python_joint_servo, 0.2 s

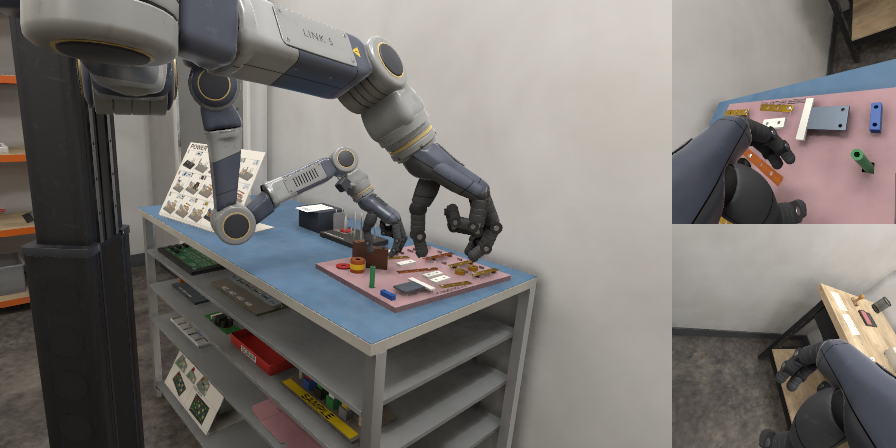R joints 65 98 -94 113 64 -60 58, 492 -242 254, 1 0 -100, 100 0 1, 49, tips 15 14 125, 24 79 126, 6 78 125, -10 40 66, -21 40 60. L joints 12 10 11 103 20 -83 -36, 465 280 85, 0 0 -100, -97 25 0, 39, tips 15 -20 124, 25 -72 126, 7 -75 125, -10 -41 65, -21 -39 58. Torso joints 698. Base. Camera 344 -817 428, 1 97 -25, 100 0 4
right.servo_j([1.133, 1.702, -1.644, 1.970, 1.119, -1.048, 1.005])
right.gripper.move(0.049)
right.move_thumb(0.015, 0.014, 0.125)
right.move_index(0.024, 0.079, 0.126)
right.move_middle(0.006, 0.078, 0.125)
right.move_ring(-0.010, 0.040, 0.066)
right.move_little(-0.021, 0.040, 0.060)
left.servo_j([0.215, 0.170, 0.196, 1.798, 0.353, -1.441, -0.626])
left.gripper.move(0.039)
left.move_thumb(0.015, -0.020, 0.124)
left.move_index(0.025, -0.072, 0.126)
left.move_middle(0.007, -0.075, 0.125)
left.move_ring(-0.010, -0.041, 0.065)
left.move_little(-0.021, -0.039, 0.058)
torso.move(0.698)
base.move(0.000, 0.000, 0.000)

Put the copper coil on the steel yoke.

right.move_thumb(0.015, 0.014, 0.124)
right.move_little(-0.022, 0.040, 0.059)
left.servo_j([0.331, 0.235, 0.240, 1.756, 0.511, -1.646, -0.975])
left.gripper.move(0.047)
left.move_thumb(0.015, -0.016, 0.124)
left.move_index(0.024, -0.078, 0.125)
left.move_middle(0.007, -0.078, 0.125)
left.move_ring(-0.010, -0.041, 0.066)
left.move_little(-0.021, -0.039, 0.059)
base.move(0.000, 0.000, -0.001)
